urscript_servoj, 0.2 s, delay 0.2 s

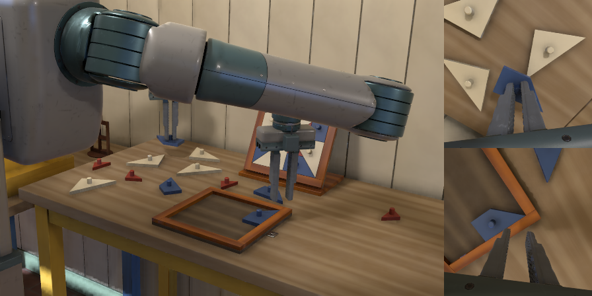R joints 73 48 -87 111 76 -85 11, 548 -249 891, 0 0 -100, 80 -60 -1, 26. L joints 76 35 -85 76 -101 84 -90, 711 268 893, 1 1 -100, -76 65 0, 11. Torso joints 764. Base. Camera -541 -922 1423, 75 59 -31, 63 -78 3
servoj([1.2666, 0.8377, -1.5130, 1.9451, 1.3213, -1.4841, 0.1868]) # right
rq_move(202) # right
servoj([1.3268, 0.6131, -1.4796, 1.3251, -1.7689, 1.4697, -1.5653]) # left
rq_move(232) # left
set_torso([0.764])
set_base([0.000, 0.000, 0.0000])

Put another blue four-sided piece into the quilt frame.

servoj([1.2863, 0.8526, -1.4952, 1.7182, 1.3655, -1.4598, -0.1159]) # right
servoj([1.2795, 0.5742, -1.4697, 1.6595, -1.8234, 1.5356, -0.7832]) # left
rq_move(255) # left
